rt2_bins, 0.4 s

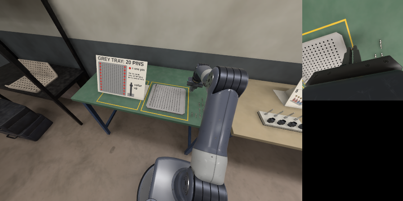R 689 7 73, 21 1 -98, 1 -100 0, 7. Base. Camera 16 172 665, 62 16 -77, 25 -97 0

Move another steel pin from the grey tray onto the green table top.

0 104 79 110 127 184 126 243 128 128 128
